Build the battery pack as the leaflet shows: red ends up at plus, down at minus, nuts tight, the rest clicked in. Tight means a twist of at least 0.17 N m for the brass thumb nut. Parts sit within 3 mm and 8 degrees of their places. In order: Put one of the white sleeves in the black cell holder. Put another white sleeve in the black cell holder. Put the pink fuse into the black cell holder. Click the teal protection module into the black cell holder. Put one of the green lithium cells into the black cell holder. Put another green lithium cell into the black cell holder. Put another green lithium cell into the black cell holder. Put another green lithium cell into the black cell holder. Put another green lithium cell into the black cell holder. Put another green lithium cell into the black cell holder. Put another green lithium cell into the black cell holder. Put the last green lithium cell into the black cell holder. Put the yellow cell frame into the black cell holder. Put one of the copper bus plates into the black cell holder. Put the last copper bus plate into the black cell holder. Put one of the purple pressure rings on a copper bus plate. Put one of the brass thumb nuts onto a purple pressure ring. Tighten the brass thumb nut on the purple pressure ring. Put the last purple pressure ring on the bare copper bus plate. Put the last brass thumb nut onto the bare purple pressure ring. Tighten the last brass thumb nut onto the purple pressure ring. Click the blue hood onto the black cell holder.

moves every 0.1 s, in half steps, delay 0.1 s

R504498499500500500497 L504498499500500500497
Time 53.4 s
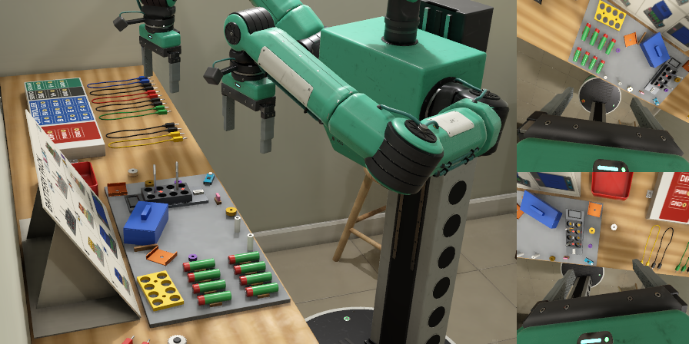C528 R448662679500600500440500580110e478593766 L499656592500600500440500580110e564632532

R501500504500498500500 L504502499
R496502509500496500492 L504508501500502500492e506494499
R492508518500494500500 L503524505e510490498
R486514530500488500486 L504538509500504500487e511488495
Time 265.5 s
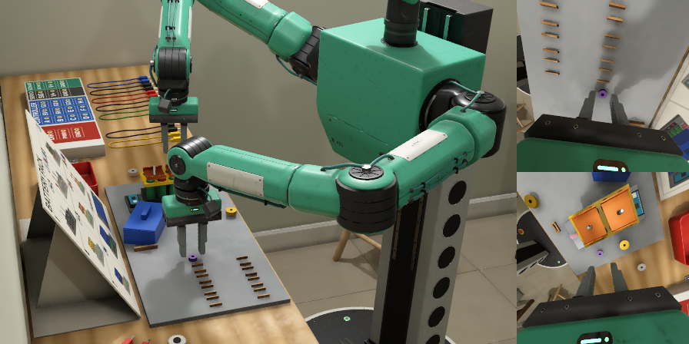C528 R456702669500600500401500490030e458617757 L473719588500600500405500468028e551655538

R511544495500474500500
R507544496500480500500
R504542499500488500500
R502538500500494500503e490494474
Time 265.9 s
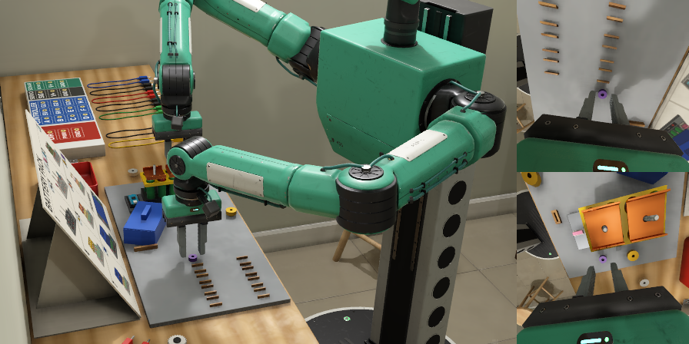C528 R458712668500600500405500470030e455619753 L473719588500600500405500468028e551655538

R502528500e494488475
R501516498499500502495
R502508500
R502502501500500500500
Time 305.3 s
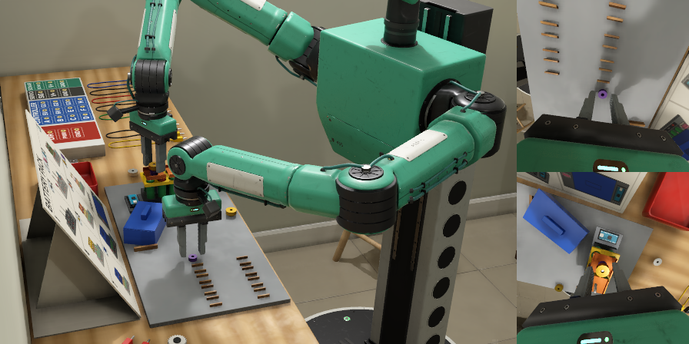C528 R447700645500600500424500565036e453608731 L473719588500600500405500468028e551655538

R502498500500438500500
R502498500500438500500
R502498500500438500500
R504498499500438500500
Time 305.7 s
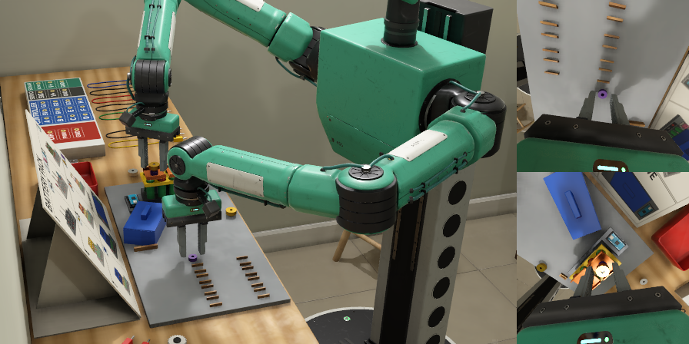C528 R447700645500600500403500524036e452610732 L473719588500600500405500468028e551655538

R504498499500438500500
R504498499500436500500
R502498500500436500500
R502498500500438500500
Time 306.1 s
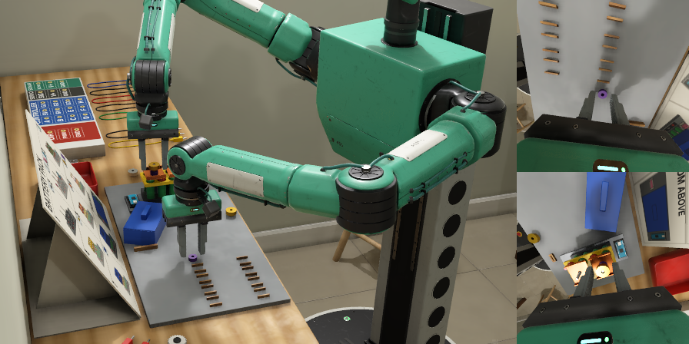C528 R447700645500600500403500478036e451613733 L473719588500600500405500468028e551655538

R502498501500444500500
R504498501500466502500
hold
hold
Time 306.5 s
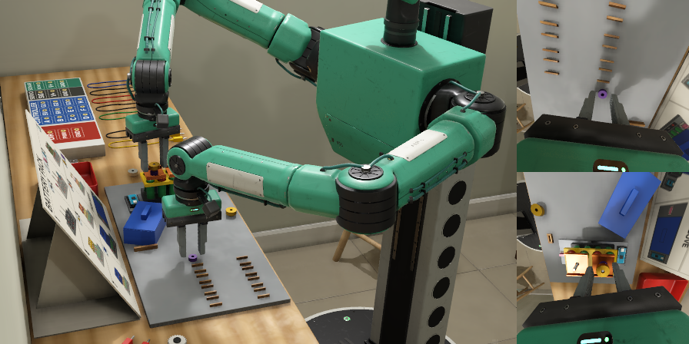C528 R447700645500600500415500448036e451614733 L473719588500600500405500468028e551655538

R502498500
hold
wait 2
R504498499500500500496
hold
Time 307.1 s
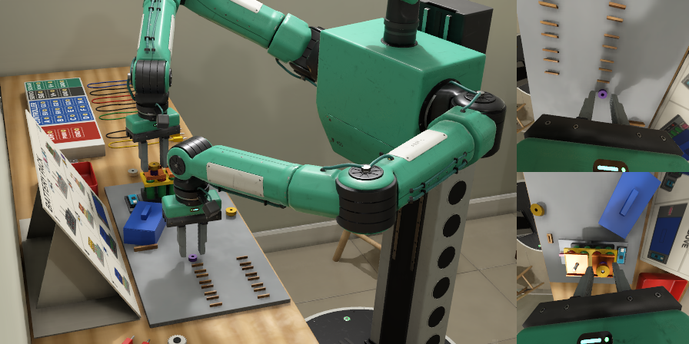C528 R447700645500600500415500448036e451614733 L473719588500600500405500468028e551655538

hold
R502498500500500500496
hold
R502498501500500500496
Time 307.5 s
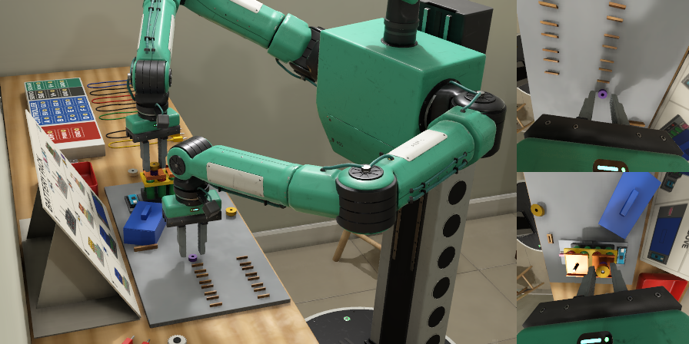C528 R447700645500600500415500448028e451614733 L473719588500600500405500468028e551655538

hold
R502498500498500500496
hold
R504498499500500500496
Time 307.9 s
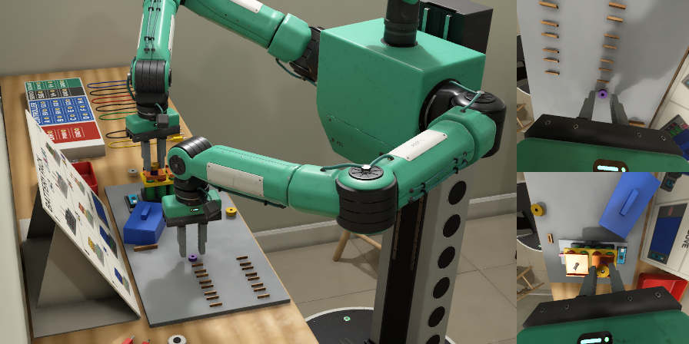C528 R447700645500600499415500448023e451614733 L473719588500600500405500468028e551655538

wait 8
R502496500
hold
hold
hold
hold
R502496500500502500500
R502496500500514500500
R502496500500526500500
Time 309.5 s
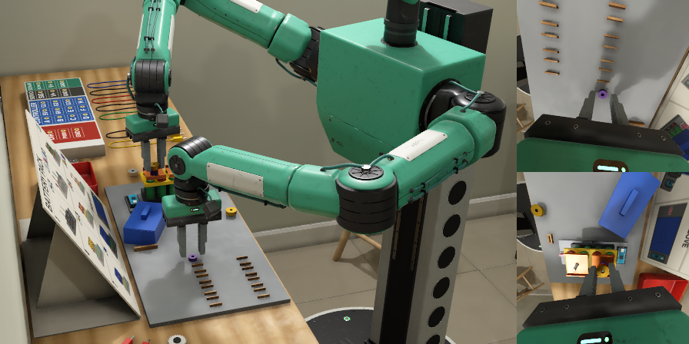C528 R447700645500600500414500449023e451614733 L473719588500600500405500468028e551655538

R504496499500530500500
R504496499500532500500
R504496499500532500500
R504496499500530500500
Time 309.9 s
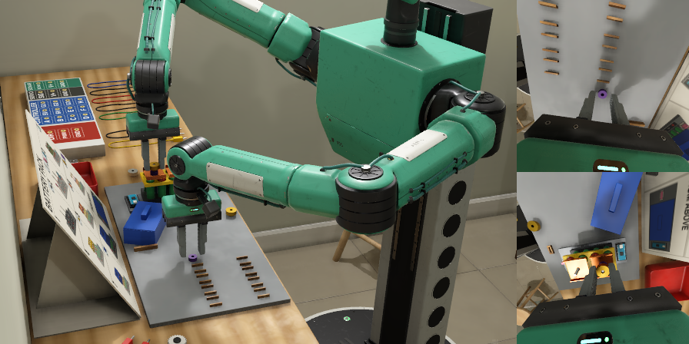C528 R447700645500600500405500470023e451613733 L473719588500600500405500468028e551655538

R504496499500530500500
R504496499500532500500
R504496499500532500500
R504496499500530500500
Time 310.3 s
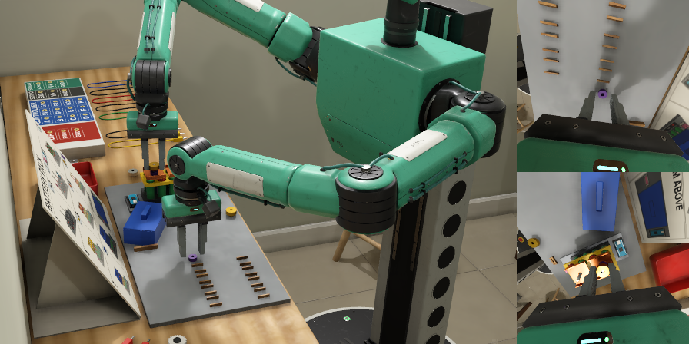C528 R447700645500600500400500493023e452611732 L473719588500600500405500468028e551655538

R504496499500530500500
R504496499500532500500
R502496500500532500500
R502496500500530500500
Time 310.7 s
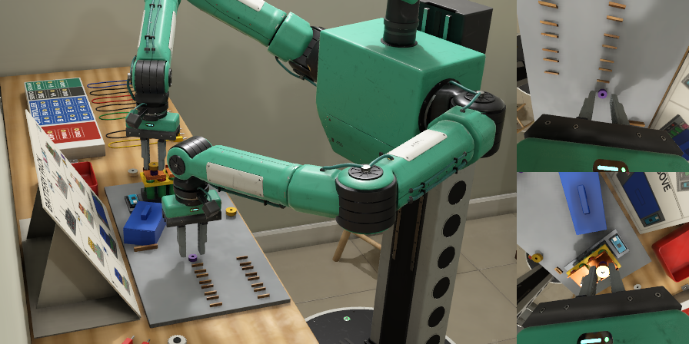C528 R447700645500600500401500516023e453609731 L473719588500600500405500468028e551655538

R502496500500530500500
R502496500500532500500
R504496499500532500500
R504496499500528500500
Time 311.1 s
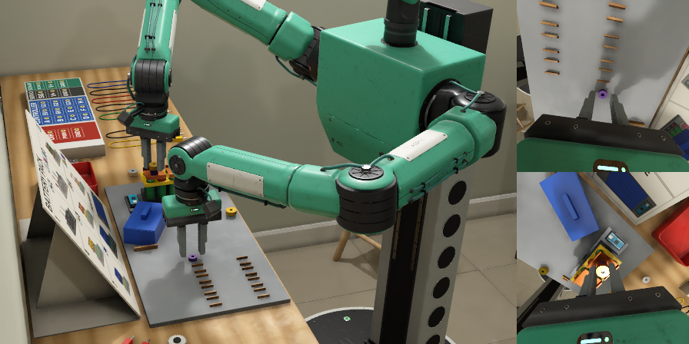C528 R447700645500600500408500538023e453608731 L473719588500600500405500468028e551655538

R504496499500516500500
hold
hold
R502496500500508500500
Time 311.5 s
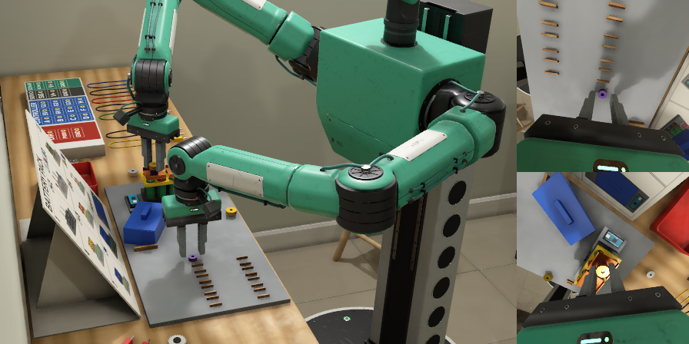C528 R447700645500600500412500547023e454607730 L473719588500600500405500468028e551655538

R502498500500538500500
R504498499500566500500
R504498499500580500500
R504498499500580500500
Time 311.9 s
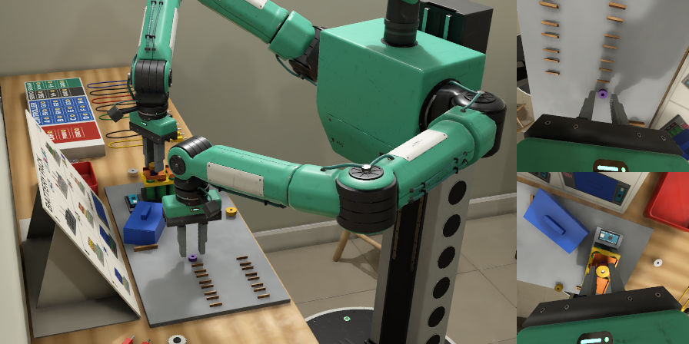C528 R447700645500600500432500574023e455605729 L473719588500600500405500468028e551655538

R504498499500582500500
R502498500500582500500
R502498500500580500500
R502498500500580500500
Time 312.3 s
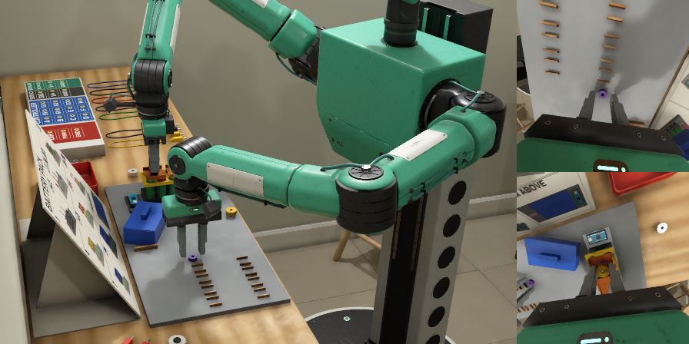C528 R447700645500600500486500599023e458599726 L473719588500600500405500468028e551655538

R502498500500582500500
R502498500500582500500
R502498500500582500500
R502498500500582500500
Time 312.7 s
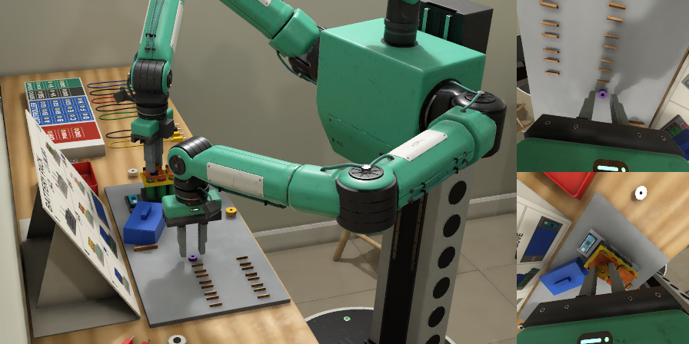C528 R447700645500600500545500589023e461594722 L473719588500600500405500468028e551655538

R502498500500582500500
R502496501500580500500
R502496501500574500500
R502496500500546500500
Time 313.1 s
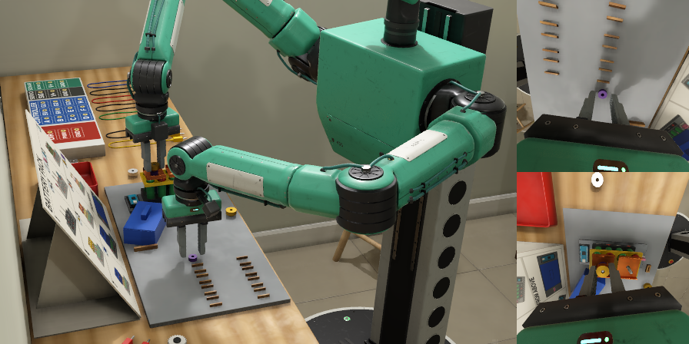C528 R447700645500600500587500549023e462592721 L473719588500600500405500468028e551655538

hold
hold
R502498500500500500514
R502498500500500500513
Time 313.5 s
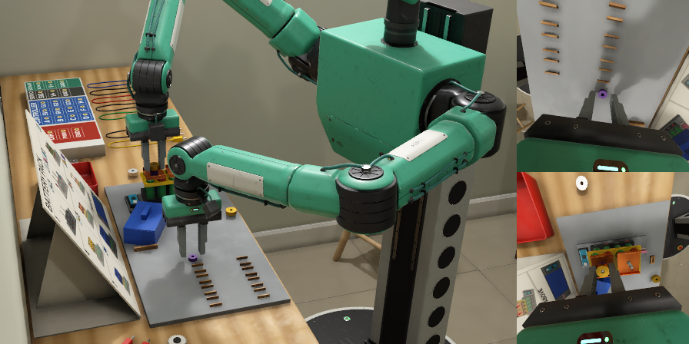C528 R447700645500600500593500536023e462592720 L473719588500600500405500468028e551655538

hold
hold
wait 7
R504498501500494500500
R504498501500472500500
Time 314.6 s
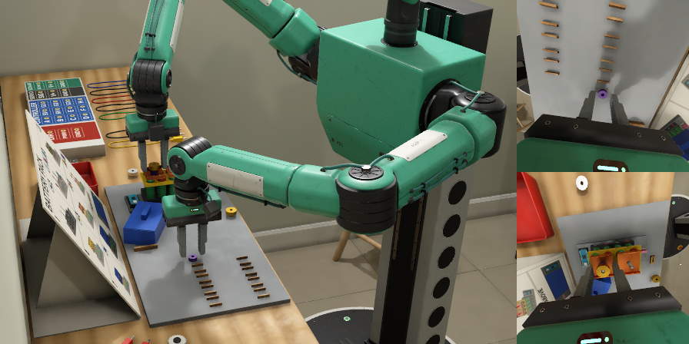C528 R447700645500600500593500536036e462592721 L473719588500600500405500468028e551655538

R502498501500450500500
R502498500500438500500
R502498500500438500500
R502498500500438500500
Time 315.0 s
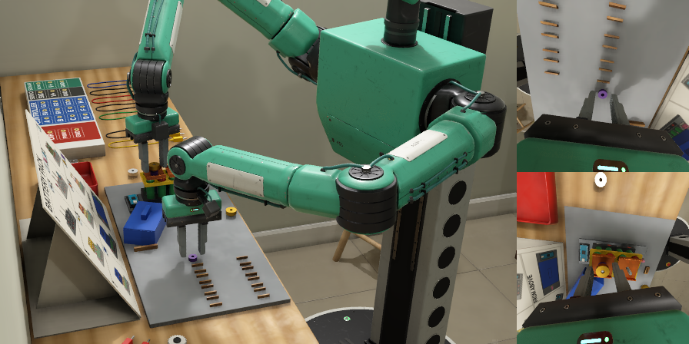C528 R447700645501600500577499563036e460595723 L473719588500600500405500468028e551655538

R502498500500438500500
R502498500500438500500
R504498501500436500500
R502498501500438500500
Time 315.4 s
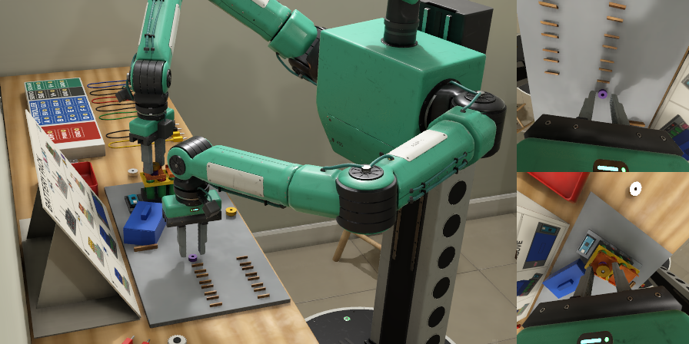C528 R447700645501600500541499591036e458599726 L473719588500600500405500468028e551655538

R502498500500438500500
R502498500500438500500
R504498499500438500500
R502498501500438500500
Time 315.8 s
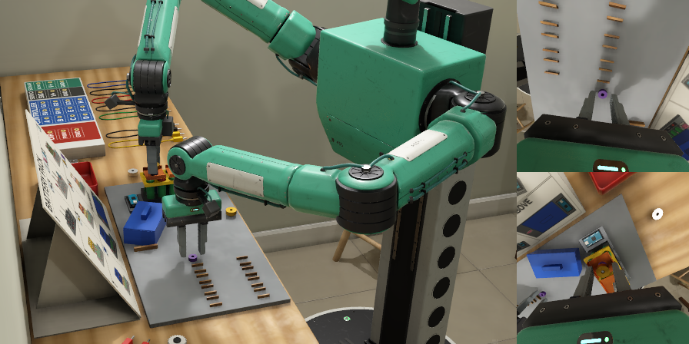C528 R447700645500600500495500600036e456603728 L473719588500600500405500468028e551655538

R502498501500438500500
R502498500500438500500
R504498499500438500500
R504498499500438500500
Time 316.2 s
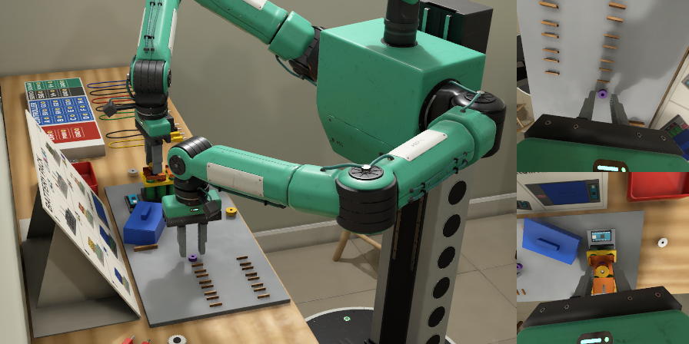C528 R447700645500600501451500587036e454606729 L473719588500600500405500468028e551655538

R502498500500436500500
R502498500500438500500
R502498501500438500500
R504498501498438500500
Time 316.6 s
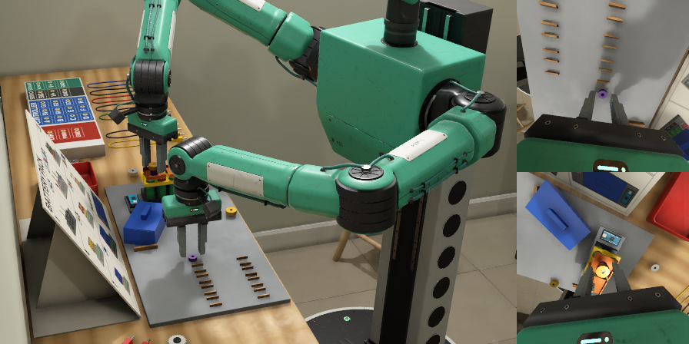C528 R447700645500600501417500556036e453609731 L473719588500600500405500468028e551655538

R504498499498438500500
R502498500500438502500
R502498500500438502500
R504498499500438500500
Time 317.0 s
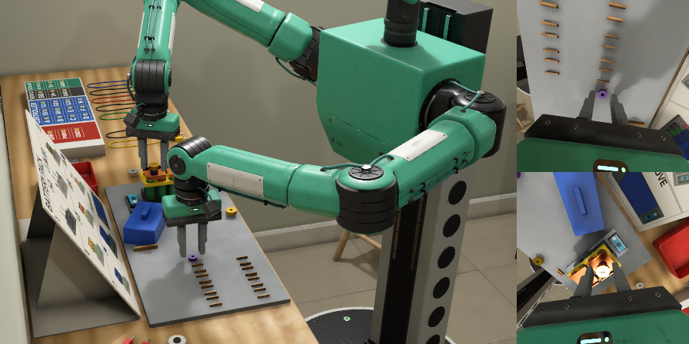C528 R447700645500600500401500513036e452611732 L473719588500600500405500468028e551655538

R504498501500436500500
R502498500500442500500
R502498500500466500500
hold
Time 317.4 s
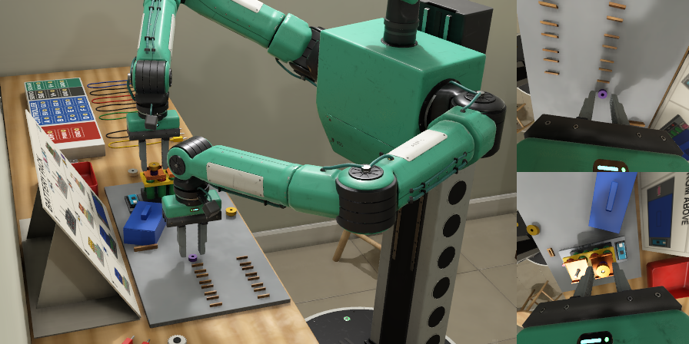C528 R447700645500600500405500468036e451613733 L473719588500600500405500468028e551655538

hold
hold
hold
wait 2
R502498500500500502496
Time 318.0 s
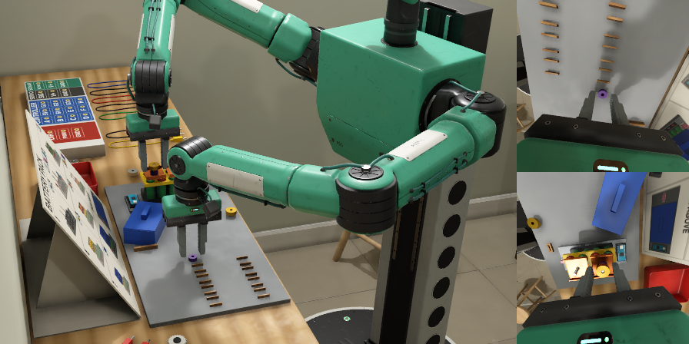C528 R447700645500600500407500464036e451614733 L473719588500600500405500468028e551655538

hold
R504498499500500500496
hold
R502498500500500500496
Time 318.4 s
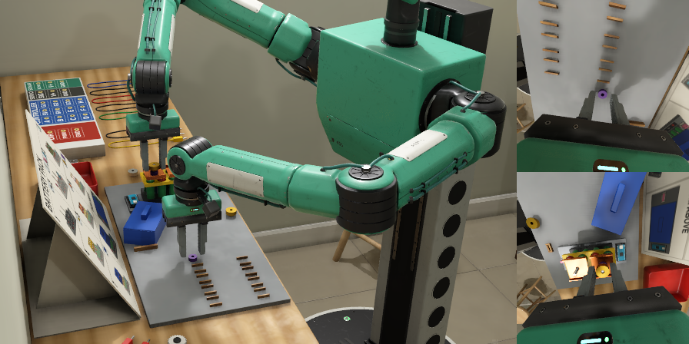C528 R447700645499600500407500464028e451614733 L473719588500600500405500468028e551655538

hold
R502498501500500500496
hold
R502498500500500500496
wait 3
